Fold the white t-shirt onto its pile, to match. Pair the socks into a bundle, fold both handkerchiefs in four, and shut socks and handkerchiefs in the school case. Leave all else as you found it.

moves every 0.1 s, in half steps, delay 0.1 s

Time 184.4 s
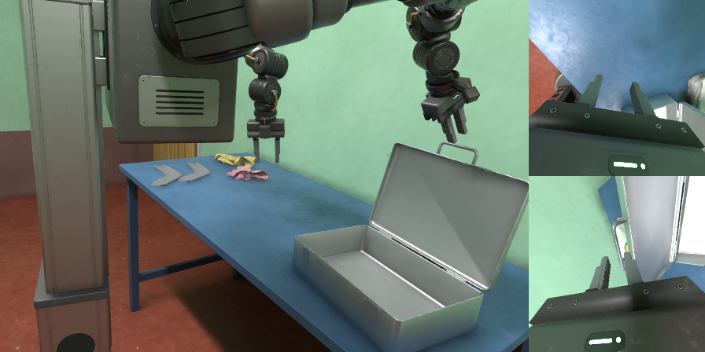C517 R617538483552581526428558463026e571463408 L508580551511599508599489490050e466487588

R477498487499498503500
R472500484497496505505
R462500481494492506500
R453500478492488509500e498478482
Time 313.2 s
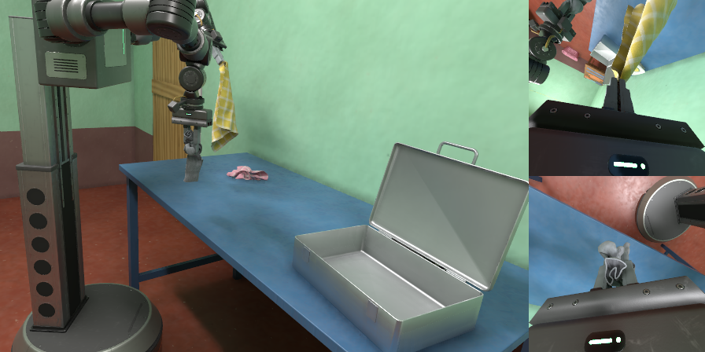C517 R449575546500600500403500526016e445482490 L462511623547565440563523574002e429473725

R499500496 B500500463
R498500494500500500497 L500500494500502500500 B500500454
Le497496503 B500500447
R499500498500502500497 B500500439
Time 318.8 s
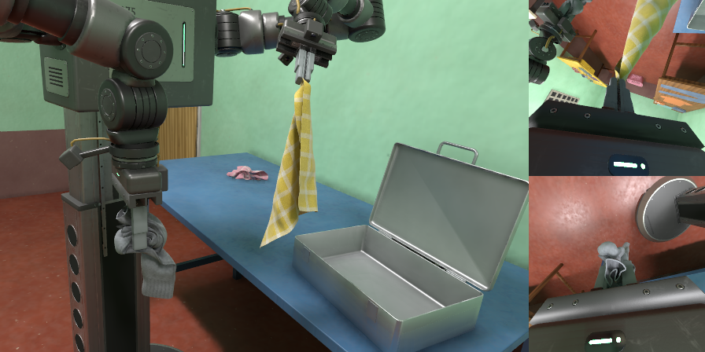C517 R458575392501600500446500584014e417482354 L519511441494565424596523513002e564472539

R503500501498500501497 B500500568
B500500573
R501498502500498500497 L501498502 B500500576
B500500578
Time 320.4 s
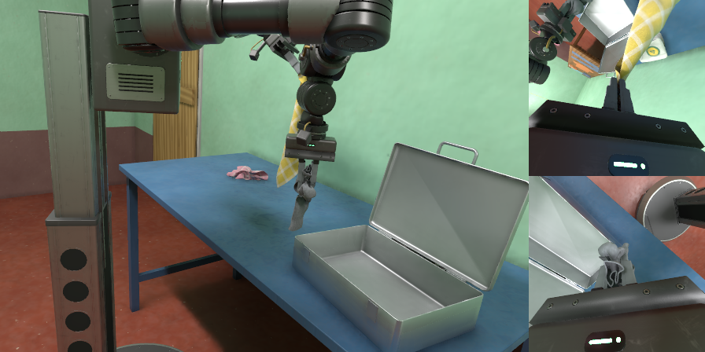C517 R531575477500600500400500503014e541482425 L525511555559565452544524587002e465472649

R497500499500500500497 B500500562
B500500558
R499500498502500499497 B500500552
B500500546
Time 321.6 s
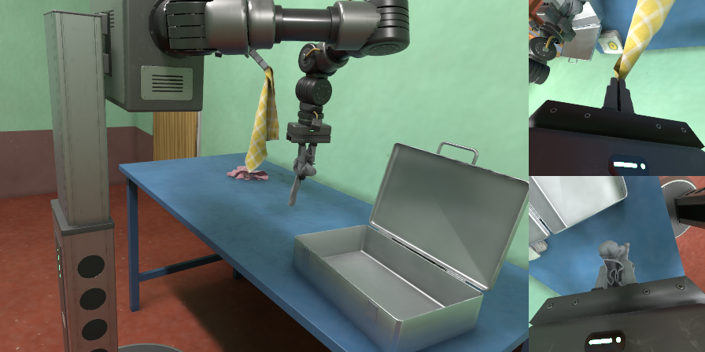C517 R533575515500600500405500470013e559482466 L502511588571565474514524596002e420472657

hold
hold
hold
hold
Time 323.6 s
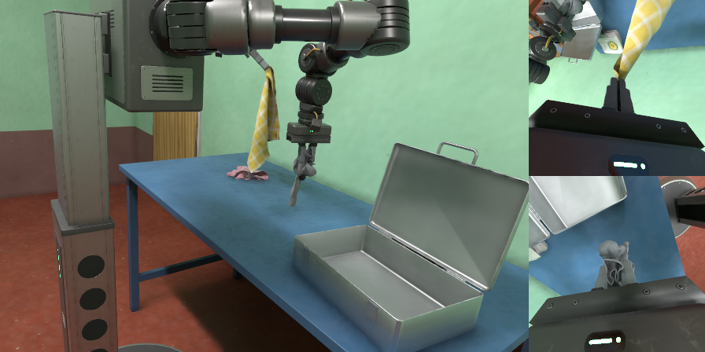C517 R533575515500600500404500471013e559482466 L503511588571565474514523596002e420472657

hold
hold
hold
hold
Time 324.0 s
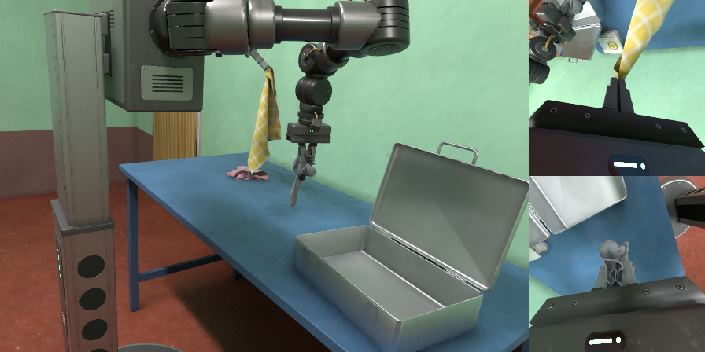C517 R533575515500600500404500471013e559482466 L503511588571565474514523596002e420472657

hold
hold
hold
hold
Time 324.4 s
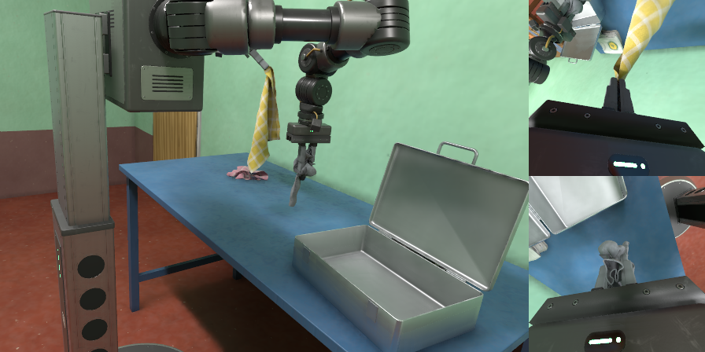C517 R533575515500600500404500471013e559482466 L503511588571565474514523596002e420472657

hold
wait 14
R523500474500496500500
R548500448500494500500
R559502436500492500500
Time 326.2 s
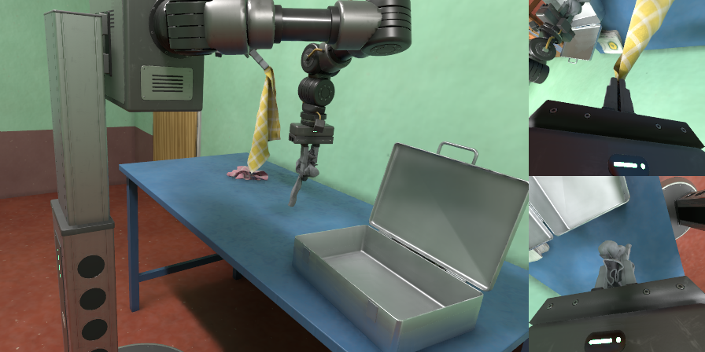C517 R536575512500600500405500469013e559482463 L502511588571565474514524596002e420472657

R557502437500492500500
R553502443500492500500
R550502446500492500500
R546502449500494500497e489494442
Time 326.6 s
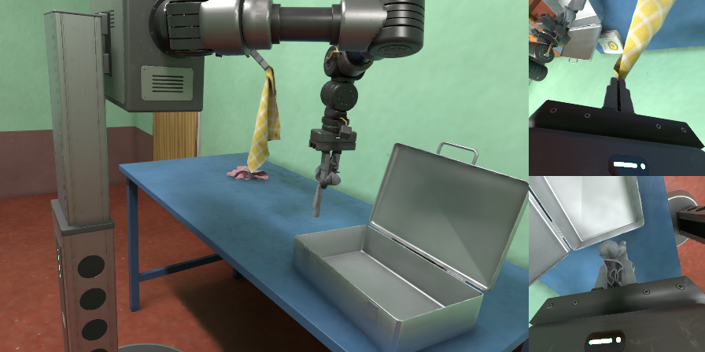C517 R548576499500600501407500464013e559483446 L503511587571565474514523596002e420472657

R546504449499494498500
R544504448499494498500
R540506449500494500500
R539506451500496500500
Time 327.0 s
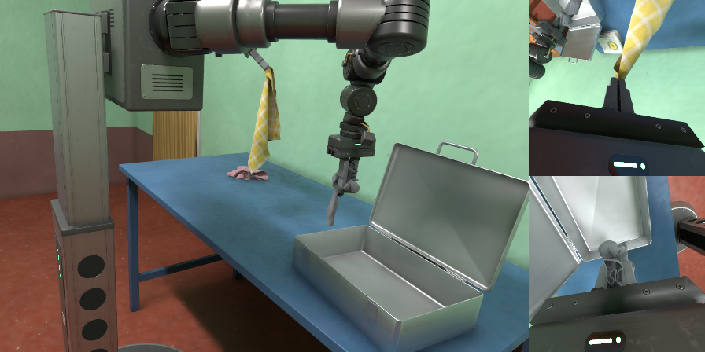C517 R558577488500600500408500460013e556482434 L503511588571565474514523596002e420472657

R536506455500496500500
R532508456500496500500
R531514458
R529520459500496500500
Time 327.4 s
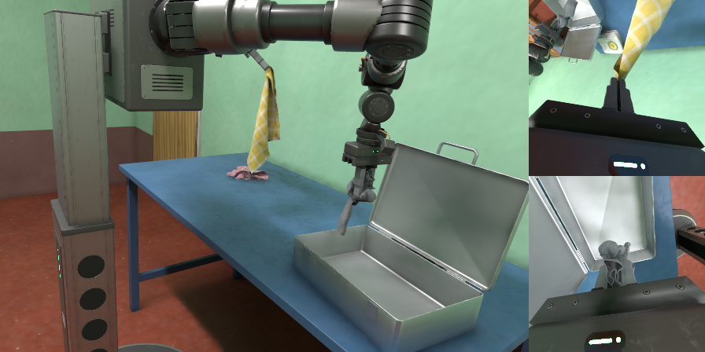C517 R565579478499600500410500457013e553484425 L503511588571565474514523596002e420472657

R529528459
R527534460500498500497
R525540460502498499500
R524544463502496499500
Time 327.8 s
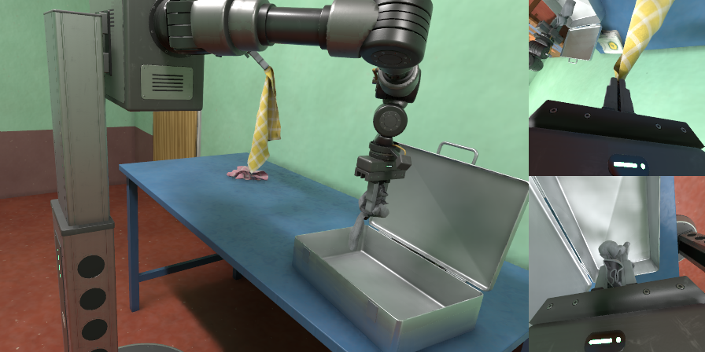C517 R571585469499600501410499456013e551487420 L503511588571565474514523596002e420472657

R522548465e497518492
R519552468502498499500e499518496
R519556468503498501500
R517556469
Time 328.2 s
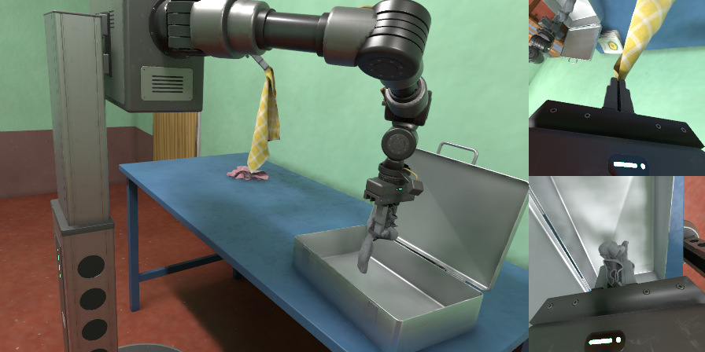C517 R576596462499600502411500454013e550491418 L503511588571565474514523596002e420472657

R514554472
R507536483502500499500
hold
hold
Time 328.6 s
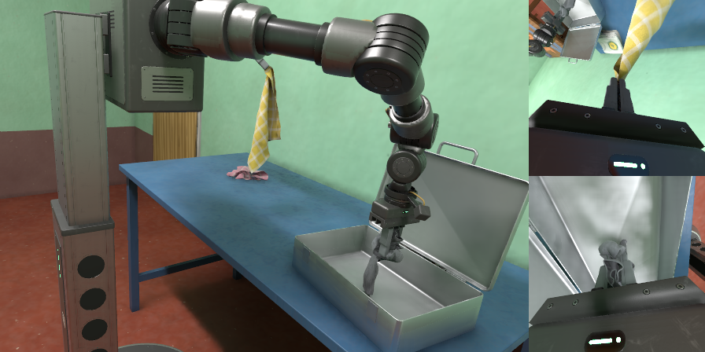C517 R578606457498600503411500454013e550497418 L503511588571565474514523596002e420472657

hold
R500498500
hold
hold
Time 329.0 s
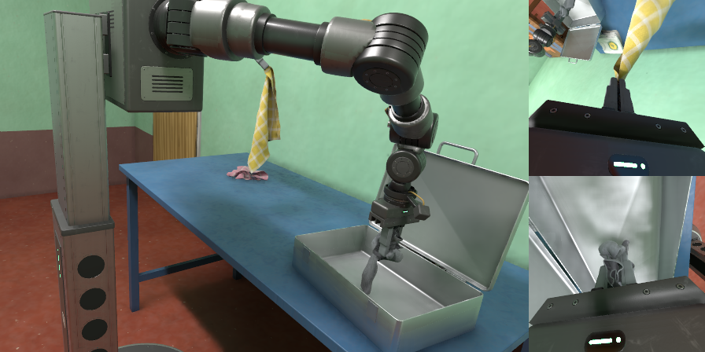C517 R578605457498600503411500454013e550497417 L503511588571565474514523596002e420472657

R501500502
hold
hold
hold
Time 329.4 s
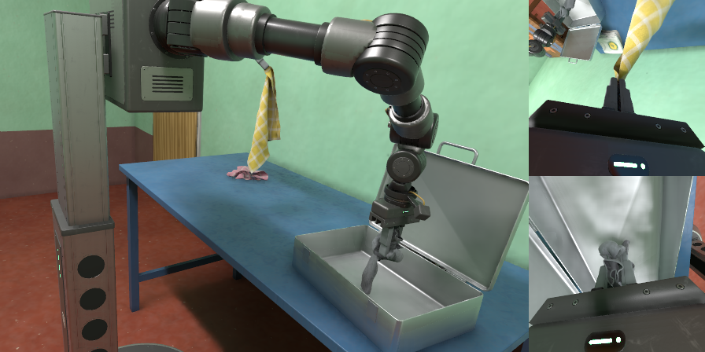C517 R578605457498600503411500454013e550497418 L503511588571565474514523596002e420472657

hold
hold
hold
hold
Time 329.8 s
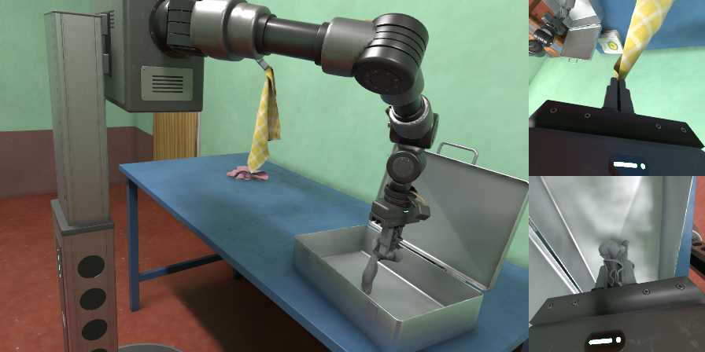C517 R578605457498600503411500454013e550497418 L503511588571565474514523596002e420472657

hold
hold
hold
hold
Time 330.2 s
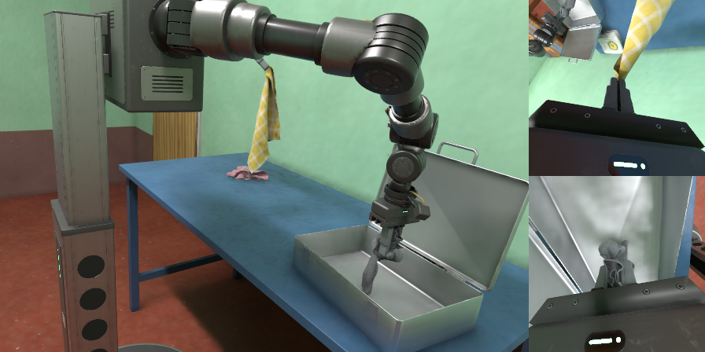C517 R578605458498600503411500454013e550497418 L503511588571565474514523596002e420472657

hold
R499508498
R499518496501498502500
R498524494
R501524496503500501500
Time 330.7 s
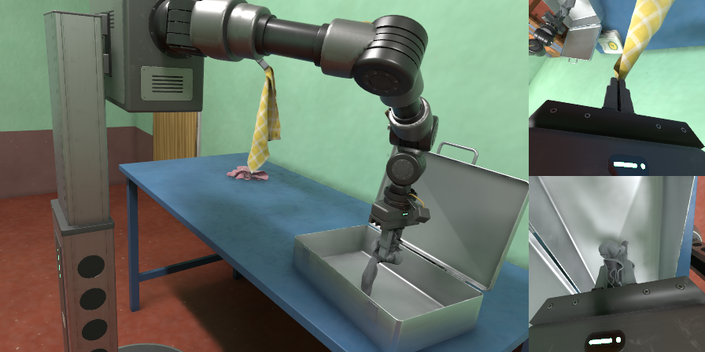C517 R578607457498600503411499453013e550498418 L503511588571565474514523596002e420472657

R504524492
R508522491
R513524487
R518524486
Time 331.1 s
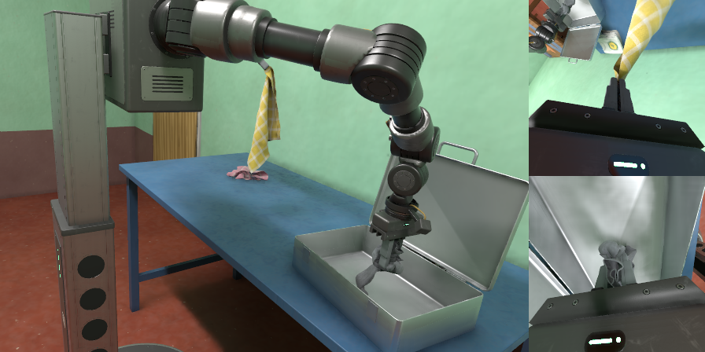C517 R579612455497600504411499454013e550501419 L503511588571565474514523596002e420472657

R522526482
R523524482
R525524481
R525524479
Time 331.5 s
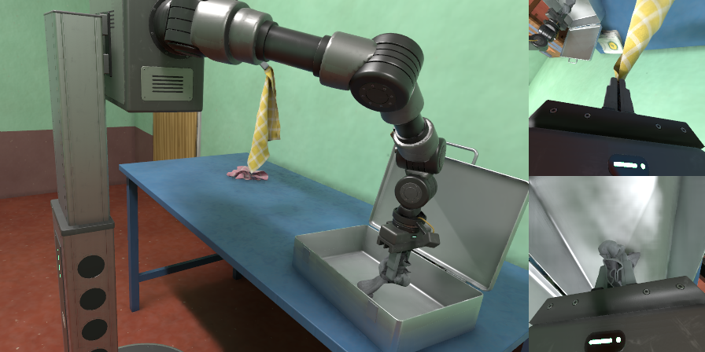C517 R584618452497600504411499454013e551504422 L503511588571565474514523596002e420472657

R523522480
R522520482
R522520482
R520520483
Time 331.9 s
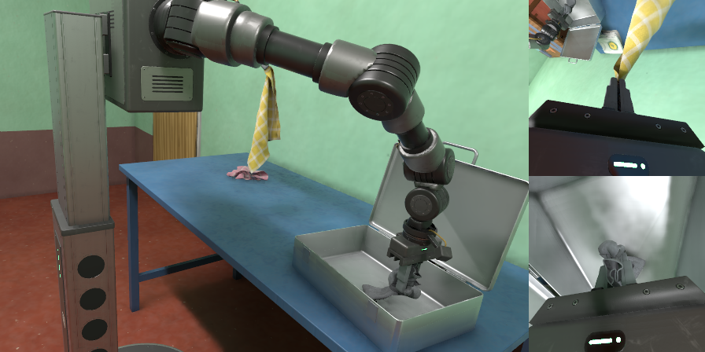C517 R589623448497600504411499454013e552509425 L503511588571565474514523596002e420472657

R518518486
R518518484
R520518483
R518518486
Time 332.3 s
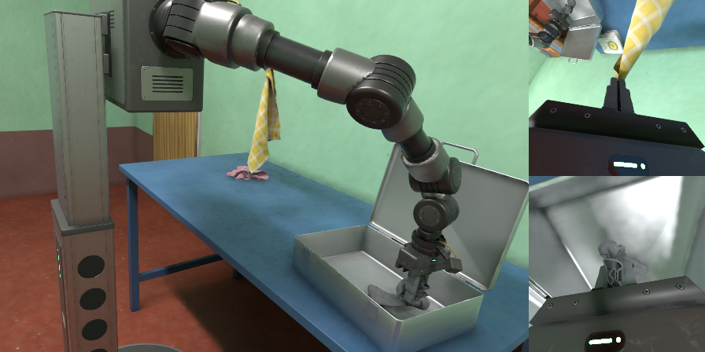C517 R593627444497600504411499454013e552513429 L503511588571565474514523596002e420472657

R518516486
R518516486
R518514484
R516512486
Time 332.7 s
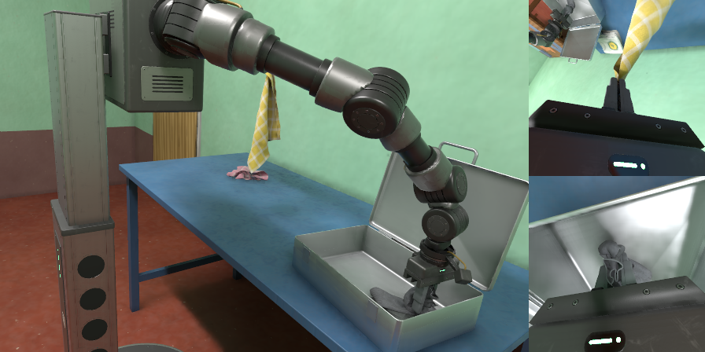C517 R597631441497600504411499454013e552518433 L503511588571565474514523596002e420472657

R510508491
R503504497
R502500499499500498497
hold
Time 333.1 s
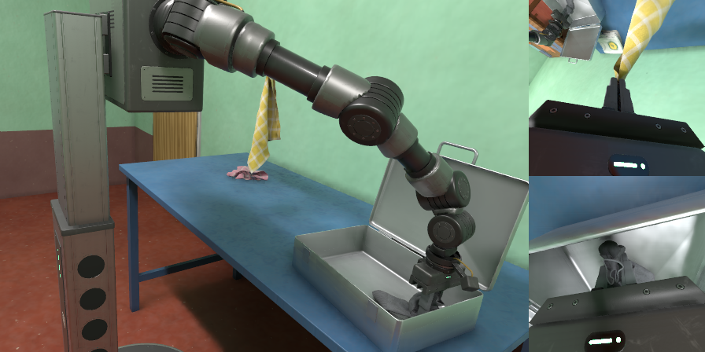C517 R599632439497600504411499454013e551522436 L503511588571565474514523596002e420472657

hold
hold
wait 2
R500500500501500502506
R500502500501500502524
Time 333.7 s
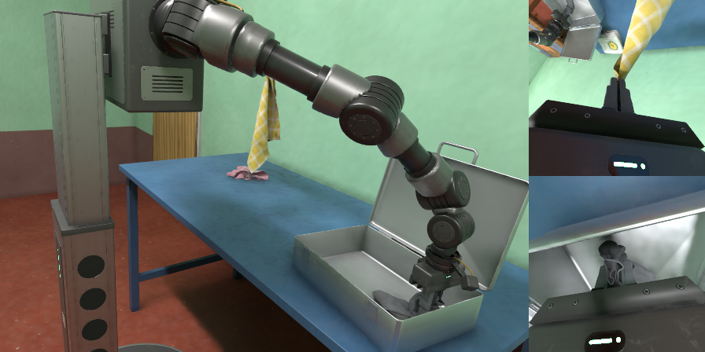C517 R599632439497600504411500454013e551521436 L503511588571565474514523596002e420472657

hold
R500502500500500500536
hold
hold
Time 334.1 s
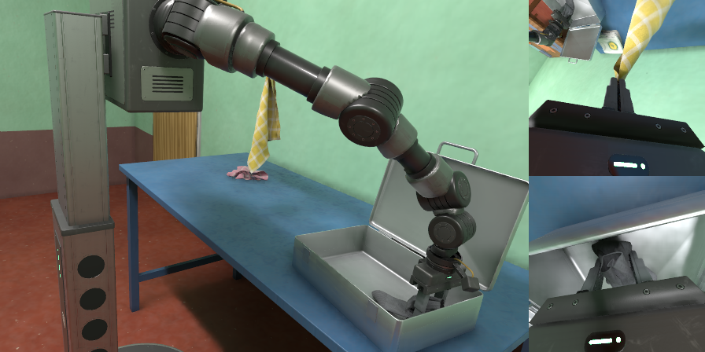C517 R599633439497600505411499454050e551522437 L503511588571565474514523596002e420472657

hold
R498498501500500500510
hold
R500500500500500500504
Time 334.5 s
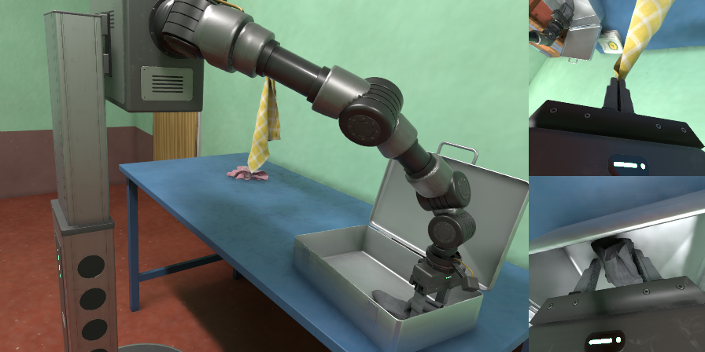C517 R599633439497600505411499454061e551522437 L503511588571565474514523596002e420472657

hold
R500498500
R500492500
R500484500
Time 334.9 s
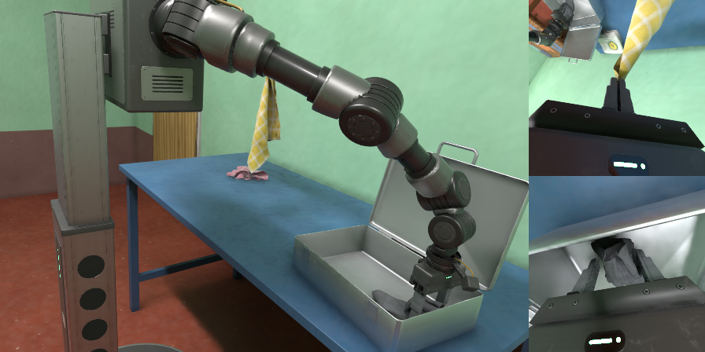C517 R599632439497600505411499454065e551522437 L503511588571565474514523596002e420472657

R498472501498502501500
R497462499
R497456503499504498500
R496454501499504498500
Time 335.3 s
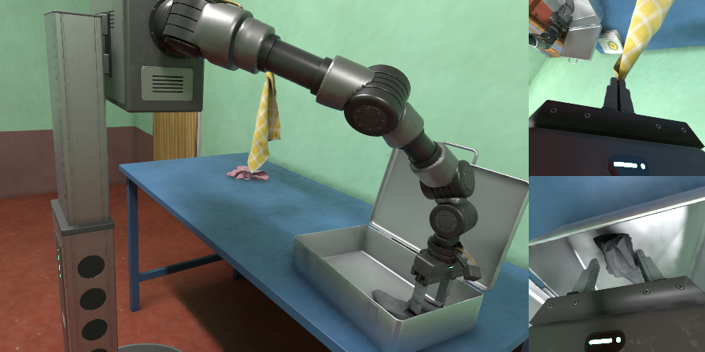C517 R599626439497600504411499455065e552516433 L503511588571565474514523596002e420472657

R496454501498504501500
R496456501498506501500
R495466504500506500500
R495476504500508500500
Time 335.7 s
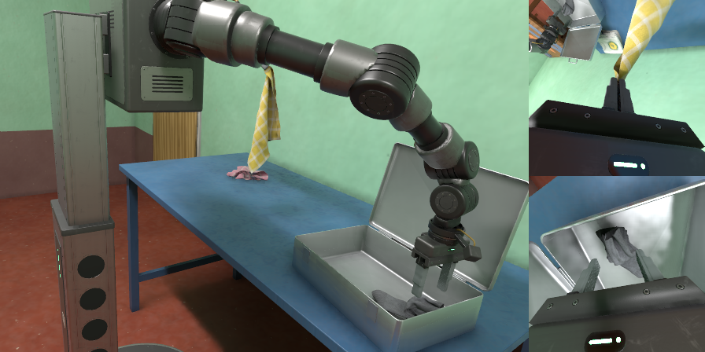C517 R598616440498600503409499459065e552508427 L503511588571565474514523596002e420472657

R495484504498508501500
R495492504498510501503
R492494507500512500500
R488496508500514500497
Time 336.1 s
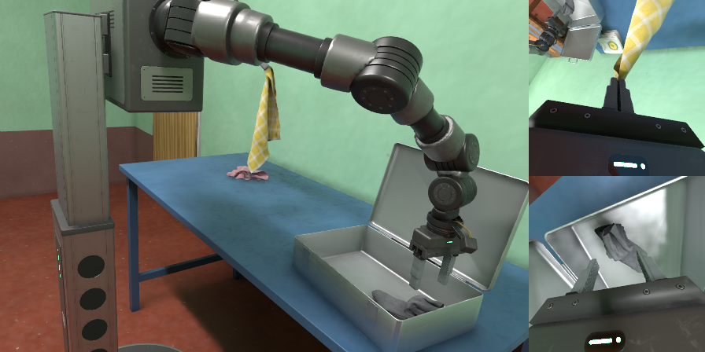C517 R597614441498600502406499465068e552505424 L503511588571565474514523596002e420472657

R486496509498516501500
R482496510498520501497
R481496513500522500497
R479496513500524500500
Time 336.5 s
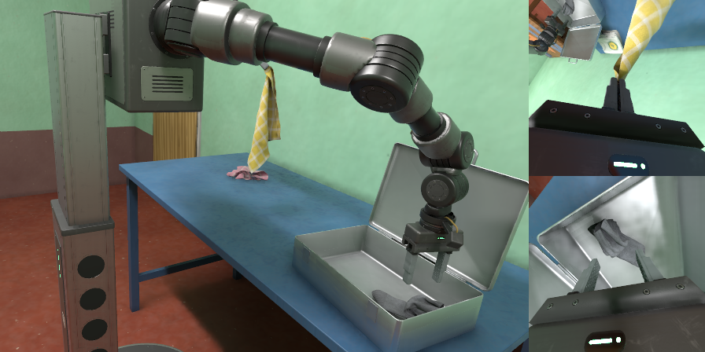C517 R594613443498600502403499478062e551504422 L503511588571565474514523596002e420472657

R478496516498526501497
R475496514498528501500
R474498517500530500497
R472498518500530500500
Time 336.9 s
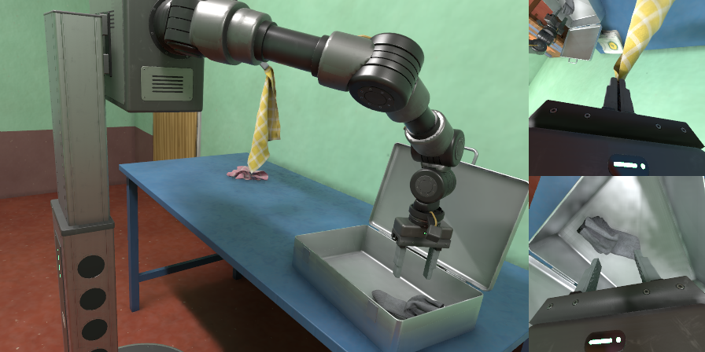C517 R589612446499600501400499497056e550504419 L503511588571565474514523596002e420472657

R473498520498532501497
R470498518498534501500
R469500521499534498497
R471500520499534498500
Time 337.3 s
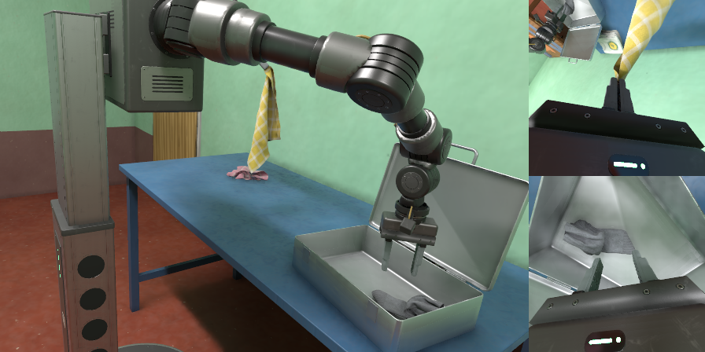C517 R583612450499600500402499522050e549504417 L503511588571565474514523596002e420472657

R481500513500522500497
R493500504
R498500501501500502497
hold
